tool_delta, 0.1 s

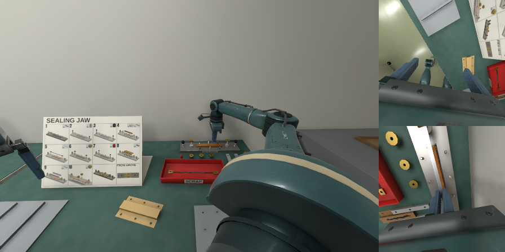R 145 419 623, 0 100 -1, -2 1 100, 7. L -378 226 156, 0 100 0, 63 0 78, 110. Base. Head -51 28. Camera 1314, 0 47 88, 100 0 0

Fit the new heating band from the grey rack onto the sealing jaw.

R500500505500500500494 B500500500
